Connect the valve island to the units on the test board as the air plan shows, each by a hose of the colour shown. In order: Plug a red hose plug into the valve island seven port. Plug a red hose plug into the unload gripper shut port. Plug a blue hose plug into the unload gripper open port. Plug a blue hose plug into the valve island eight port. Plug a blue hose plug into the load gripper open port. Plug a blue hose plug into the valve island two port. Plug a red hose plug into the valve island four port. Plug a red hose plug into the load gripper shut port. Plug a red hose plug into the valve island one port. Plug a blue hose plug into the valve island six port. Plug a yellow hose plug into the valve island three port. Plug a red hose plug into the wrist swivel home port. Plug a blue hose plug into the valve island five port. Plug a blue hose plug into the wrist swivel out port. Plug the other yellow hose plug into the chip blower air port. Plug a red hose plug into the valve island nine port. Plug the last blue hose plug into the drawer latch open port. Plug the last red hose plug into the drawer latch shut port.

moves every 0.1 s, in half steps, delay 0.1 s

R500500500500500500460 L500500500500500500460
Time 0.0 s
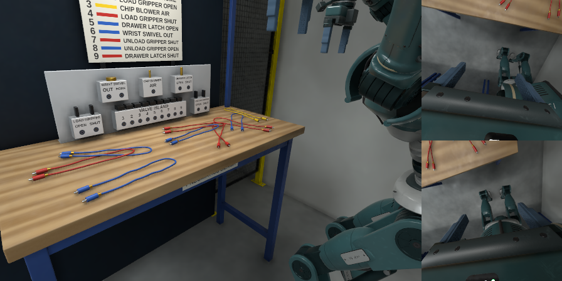C522 R602505458499600500578501563110e663465500 L546494400499600501578500563110e567463332

R504504507496504497460 L497508499500496496460e487510497
R509512518492510493460 L493522495502490490460e477520494
R518524538484520486460 L484544490502478481460
R530538557474532475460 L476568483505466469460
R541552571465540466460 L476592483506456457460e460564468
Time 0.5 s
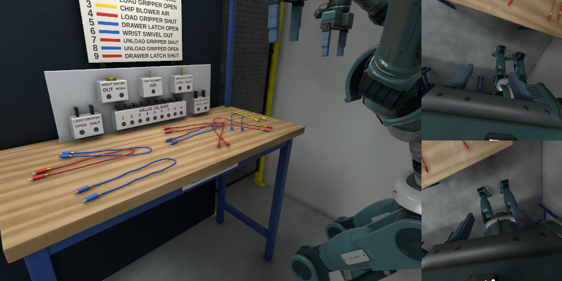C522 R604507462504600493583500556082e665468504 L544499399507600502572494569078e563467331

R552564575460548459460 L482612482503448447460e464572467
R561568570457550454463 L497620488500446445465e472568469
R565570560455548453500 L512618497498448441500e480552478
R568568549454548451500 L523614506495450440500e486534489
R569564537456546450500 L533608517491450440500e480526501
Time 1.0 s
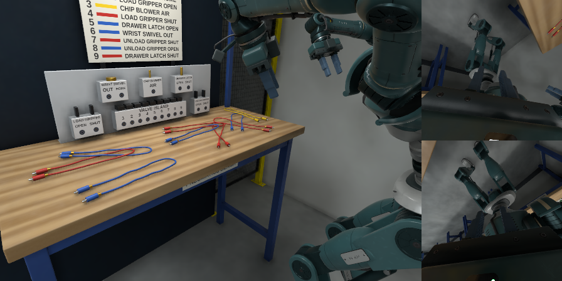C522 R620526482529578445596476517032e677487520 L542531396554582519517467593029e554485323

R567560527456544450500 L544598530488452439500e470530511
R565556519453544450500 L549590541487454437500e461538515
R561546510454544451500 L550578556484456436500e453550518
R555538504454544451500 L550566569483456437500
R544528499454544451500 L543552584481456438500
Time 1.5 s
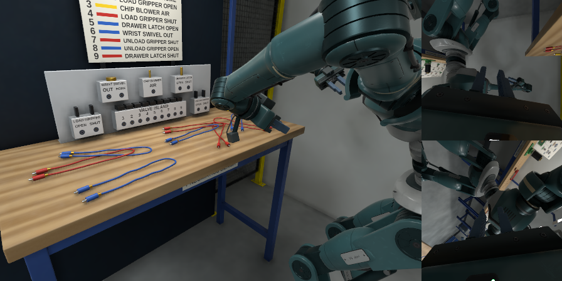C522 R636540488525537410581441499027e696506525 L554553406579548539465483592025e544495326

R530520494456544450500e564536489 L533538600479454439500
R513508491456546450500e557526485 L518524614475454441500
R494494492456546450500e565530482 L504512625474454442500
R472478498457548452500e562532481 L483498633474452442500
R451468504457548452500e552514479 L465484637474450443500
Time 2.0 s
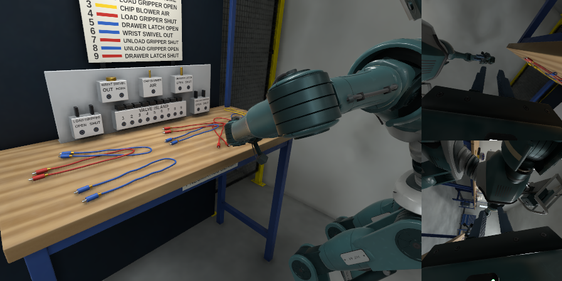C522 R642543487484487402541409506027e714517522 L561562438573511568434537565025e534521332

R427456511457548450500 L449472636474450443500
R408442521457548450500 L437462631474452442500
R399436530457548450500 L428458618474452442500
R391436538457548450500 L421454603475452439500
R398442546459548449500 L422454585475456439500
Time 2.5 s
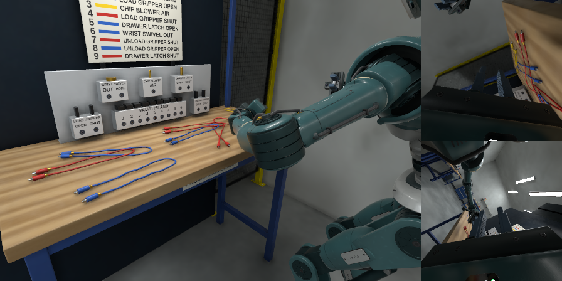C522 R619530492434471431505406535027e724517517 L547554472540500592450584522025e530541345

R407454555457548448500 L423456571475458436500
R423470565457548450500e503472496 L429460555475458436500e483482524
R439490570458546451500 L434468539475462436500e474438533
R454508574458546451500 L429470533473456426500e471414532
R471526581458548451500 L430474521472452420500
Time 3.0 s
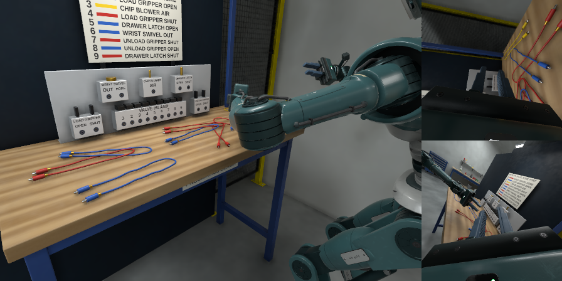C522 R598522509404490476489431571027e725512516 L531546487512508599498600493025e525537356

R490540583460550451500 L436496505463450411500
R510556584460550451500 L443512488458450409500
R530570583458550451500 L457522472459452416500
R545576583458550451500 L475526463467458429500e504452494
R561582570458548451500 L485532456471460436500e504474489
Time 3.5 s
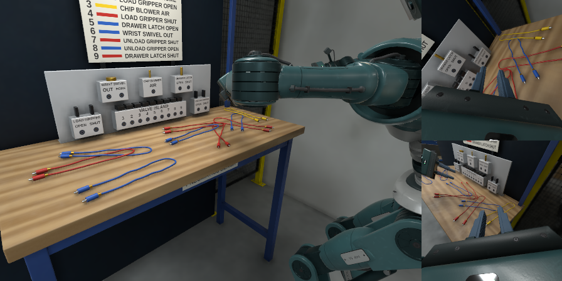C522 R600536531407533516505468595027e726515516 L519546485489537592566572479025e522517359

R576588559456548450500 L489534445470456439500
R581584543458544451500 L495536436467454443500
R580574527463538456500 L501538428468452444500
R566554517472530465500 L504536427471454450500
R546534508480520477500 L506530430473458458500
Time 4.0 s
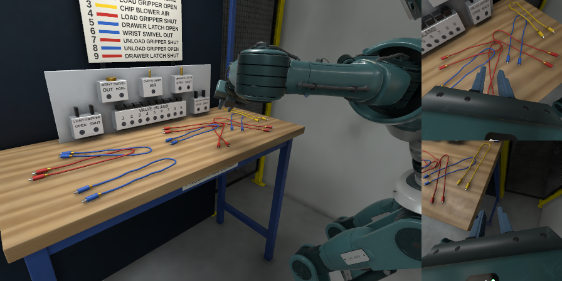C522 R620558543440575526537497593027e727514515 L517556469484569571598521501025e523514355

R526520503489510487500 L507522445477466467500
L507514463485476478500
R503502501 L504508480492486488500
L500504491
hold
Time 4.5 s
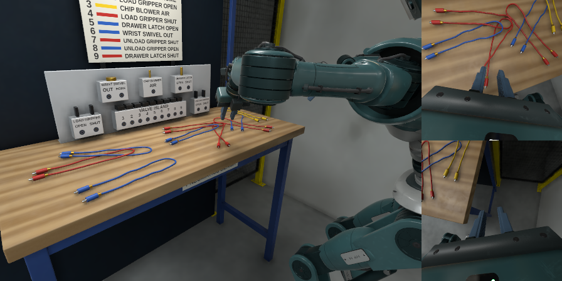C522 R625561544448582525543500590027e728514515 L518561458487582556597500523025e524514351

hold
L501500502
E492496
E472486
E449475
E439471
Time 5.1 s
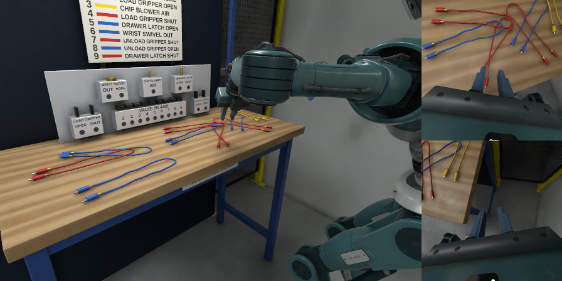C522 R625561544448582525542500591027e728514515 L518561458487582556597500523025e524514351

E451476
hold
hold
hold
hold
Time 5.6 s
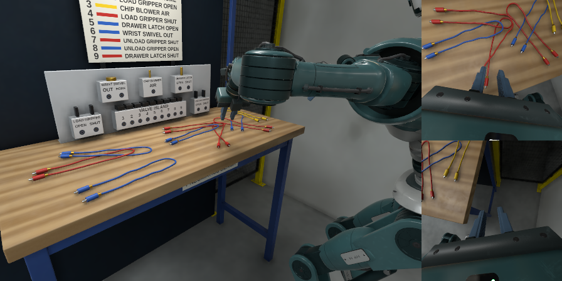C522 R625561544448582525542500591027e728514515 L518561458487582556597500523025e524514351

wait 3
R500496500 L500494500e500492500
R500484500e498484501 L500484500e501478502
R500470500e498470501 L500470500e500466500
R500456500e498460501 L500456500e500458500
R500446500e498452501 L500446500e502452499
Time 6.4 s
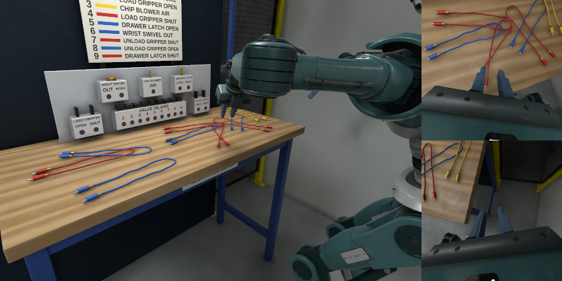C522 R625558544448582525542500591027e728511515 L518558458487582556597500523025e524510351

R500446500e498456501 L500446500e502454499
R500452500e498458501 L500454500e500458500
R500460500e498458501 L500460500e500460500
R500458500e498456501 L500456500e500456500
R500456500e498456501 L500454500e500454500
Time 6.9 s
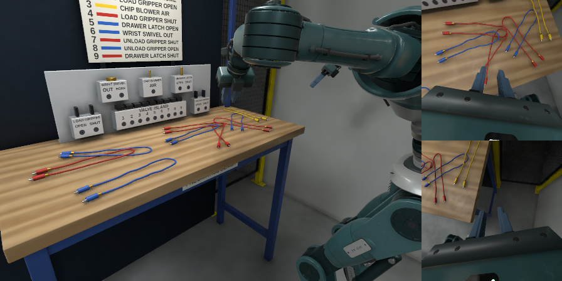C522 R625544544448582525542500591027e728499515 L518544458487582556597500523025e524498351

R500456500e498454501 L500456500e500454500
R500458500e498454501 L500458500e500456500
R500462500e498456501 L500462500e500456500
R500472500e498464501 L500474500e500462500
L500490500
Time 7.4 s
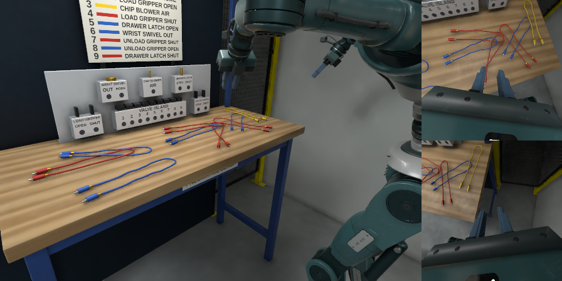C522 R625532544448582525542500591027e728486515 L518532458487582556597500523025e524485351

L500498500
hold
hold
hold
hold
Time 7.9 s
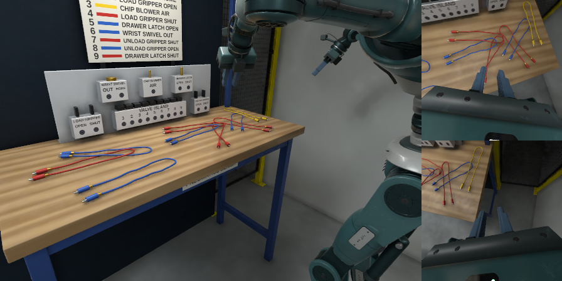C522 R625531544448582525542500591027e728484515 L518531458487582556597500523025e524483351

B501502500
B503505500
B505508501
B507512501
B509515502
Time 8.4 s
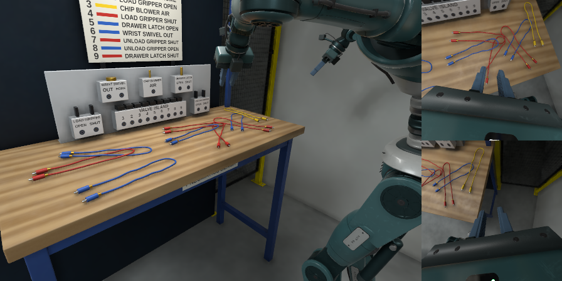C522 R622531544448582525542500591027e725484515 L515531457486582556597500523025e522483351

B511519502
B513522502
B515524502
B516527502
B517530502
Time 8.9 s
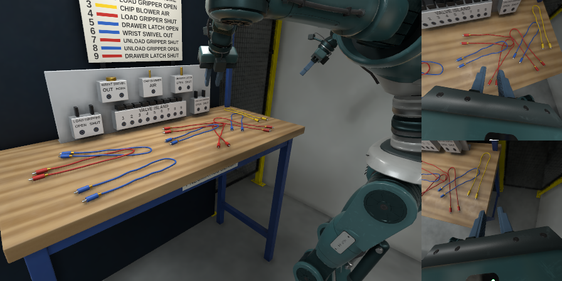C522 R608531541447582524542500591027e712484514 L501531454486582556597500524025e511483348

B519532503
B520534503
B521536503
B522537503
B523538504
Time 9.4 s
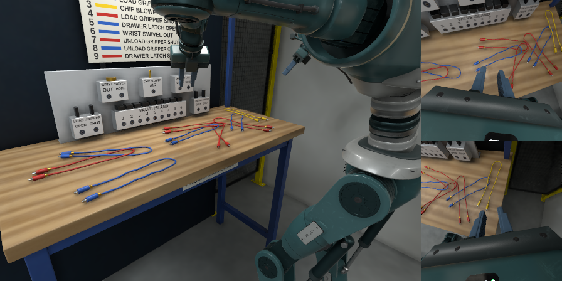C522 R588531538447582524541500591027e691484511 L482531450486582556597500525025e491483343

B523538504
B522538504
B523539503
B523539503
B523538503
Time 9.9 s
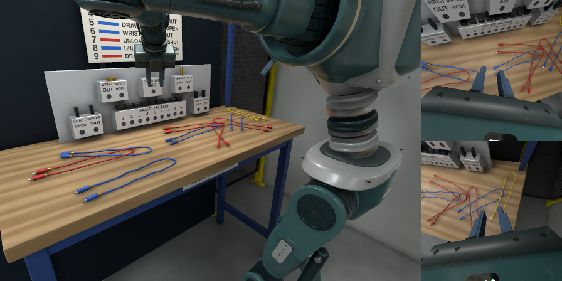C522 R559531533447582523539500592027e665484508 L455531443485582555597500526025e468483338

B522537504
B521536504
B520535503
B519533502
B518530502
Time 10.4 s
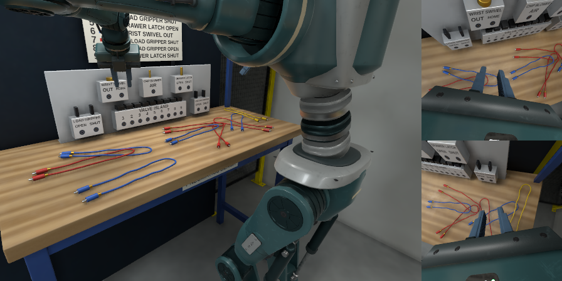C522 R535531529447582522538500592027e641484505 L432531438484582555596500527025e445483332

B517528503
B515525503
B513522502
B511519501
B509516501
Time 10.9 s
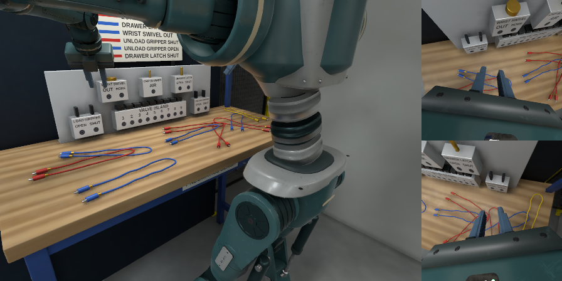C522 R518531525447582522538500593027e623484502 L416531433484582555596500528025e429483328

B507512501
B505509501
B503505501
hold
hold
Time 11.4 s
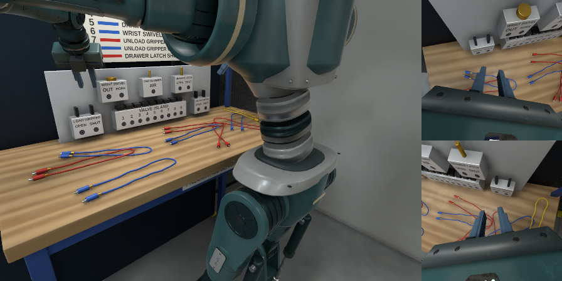C522 R512531524446582522537500593027e616484501 L410531432484582555596500528025e423483326

hold
E494510
E480532
E466554
E461562
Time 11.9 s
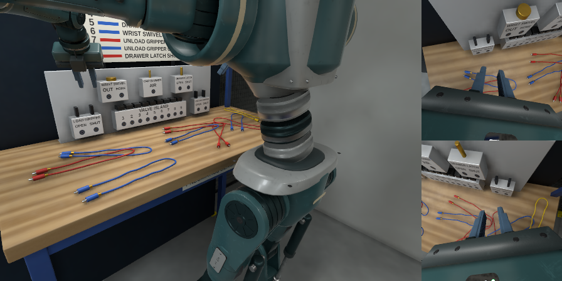C522 R512531524446582522537500593027e616484501 L410531432483582555596500528025e423483326

E470548
hold
hold
hold
hold
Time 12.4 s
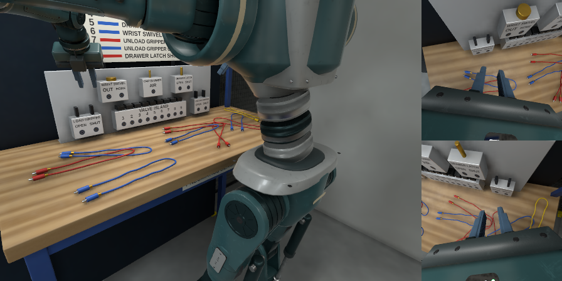C522 R512531524446582522537500593027e616484501 L410531432483582555596500528025e423483326

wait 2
R490506493500496500500
R477514484500492500500
R455528470500486500500
R437538456500478500500
R421548444500472500500
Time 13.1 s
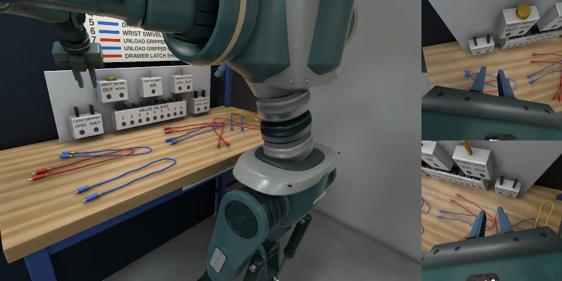C522 R507534521445582519532500595027e612484503 L410531432483582555596500528025e423483326

R411554438500470500500e414510530
R406558434500468500500e401514526
R408556435500468500500e399516519
R406558434499468501500e396522511
R406556437499468501500
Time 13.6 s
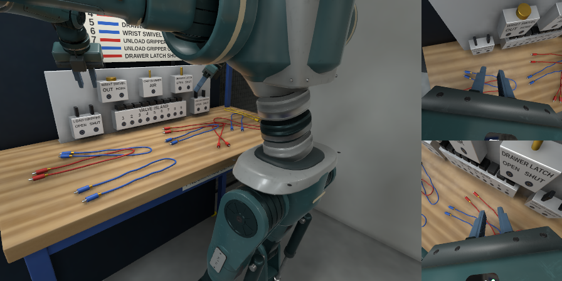C522 R483549504443582502504500600027e588488510 L410531432483582555596500528025e423483326

R417560443500470500500
R427562453500472500500
R449560467500478500500
R466554480501484501500
R483538492500490503500
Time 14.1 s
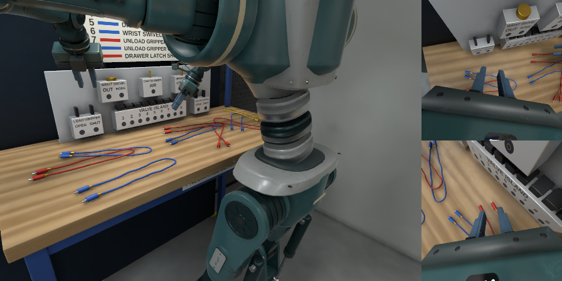C522 R463564491444582488479500598027e563497509 L410531432483582555596500528025e423483326

R491524498
R497512500500498500500
hold
hold
hold
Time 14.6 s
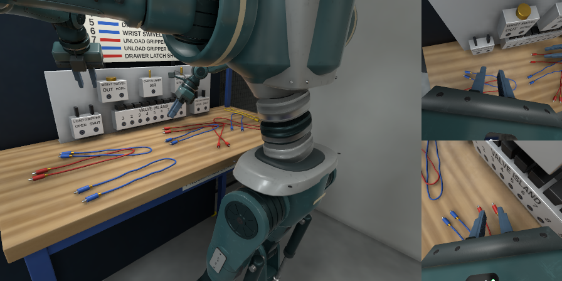C522 R459572489445582484472500596027e560502507 L410531432483582555596500528025e423483326

R499508501500500500503
R496516502
R492530500e487512494
R487542502e480518490
R486548501
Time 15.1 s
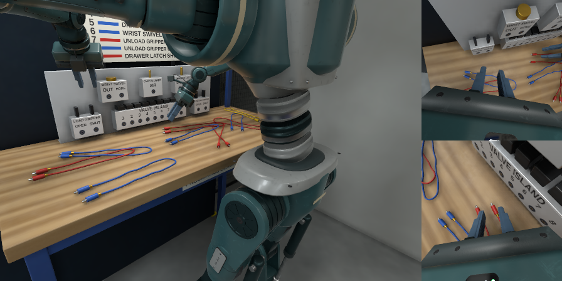C522 R458576489445582484472500596030e559503507 L410531432483582555596500528025e423483326

R489546501
R492534500
R493524499
R496514499
R499506501
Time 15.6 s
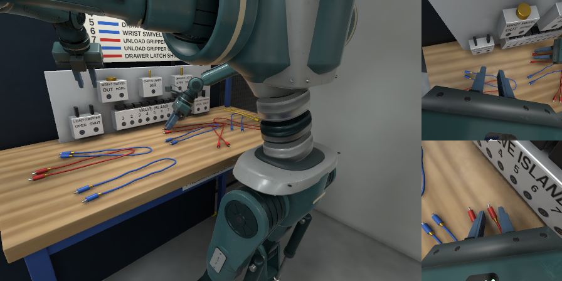C522 R455586489445582484472500596029e554510504 L410531432483582555596500528025e423483326

R499506501
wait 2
R500506500499500499471
hold
R500506500
hold
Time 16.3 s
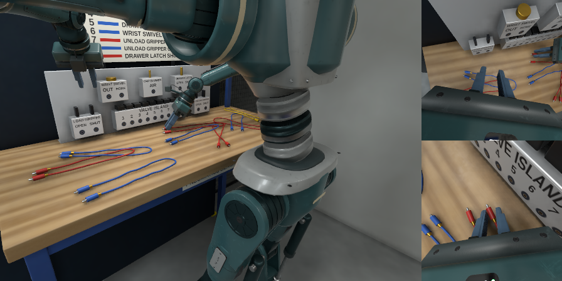C522 R455586490444582484473500596015e554510504 L410531432483582555596500528025e423483326

hold
hold
R501500496500500500500
R503488497500502500500
R503470500500506500500
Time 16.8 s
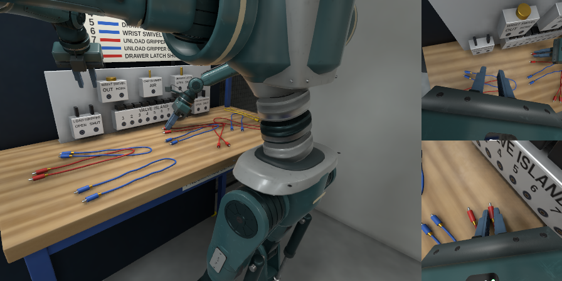C522 R455586489444582484472500596011e554510504 L410531432483582555596500528025e423483326

R504452504500510500500
R510448504500516500500e513458515
R513446504500524500500
R517454505500536500500
R520470508500550497500
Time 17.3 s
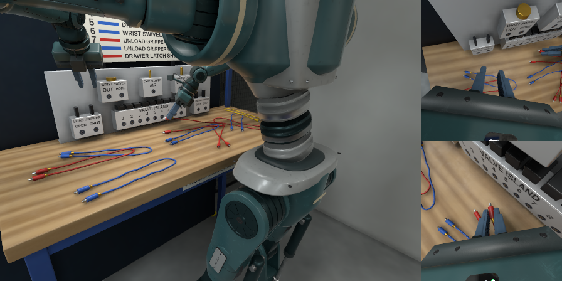C522 R458573490443582493488500599011e558502507 L410531432483582555596500528025e423483326

R526484510500562500500
R527492511500568500500
R525496514500570500500
R522500515500566500500
R514510518500560500500e475520488
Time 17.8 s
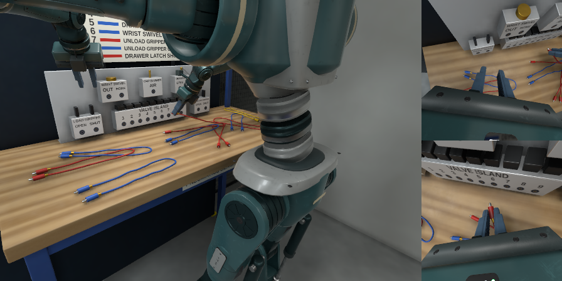C522 R465570493449582526545500589011e560504507 L410531432483582555596500528025e423483326

R500522524500550500500e465520485
R489530527500536500500e467522483
R480532528500522500500e471518484
R481526524500512500500
R487514515500506500500
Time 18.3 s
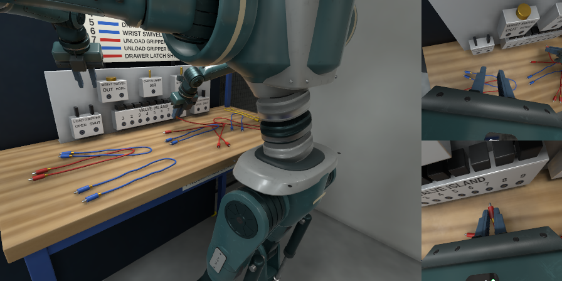C522 R463576500461582542573500568011e553510503 L410531432483582555596500528025e423483326

R492506509
hold
hold
hold
R499498504
R498498509
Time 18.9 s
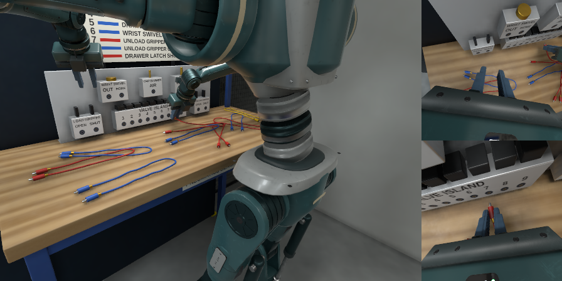C522 R462578501462582542574500567011e551511502 L410531432483582555596500528025e423483326

R490498517
R481500524
R481500521
R485500516
R485498516503500503500
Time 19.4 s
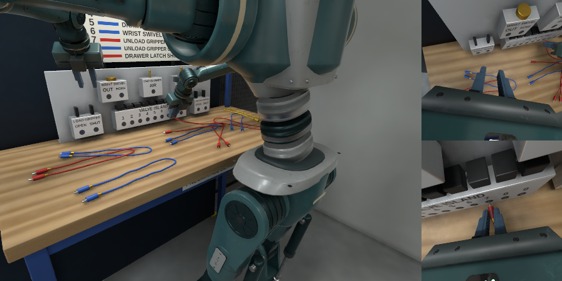C522 R458577506462582542574500567011e549511501 L410531432483582555596500528025e423483326

R483496522504500504500
R481496526
R477494531504500504500
R481496526
R483496525
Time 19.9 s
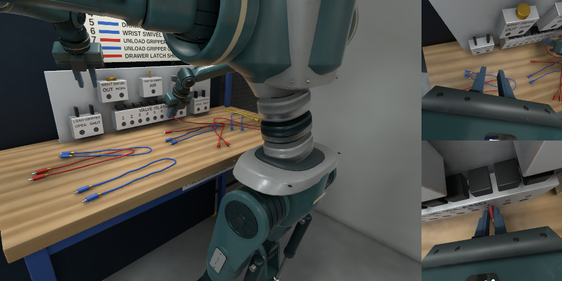C522 R457577508462582542574500567011e548511501 L410531431483582555596500528025e423483326

R491498513504500504500
R497500503501500501500
R500500500
hold
hold
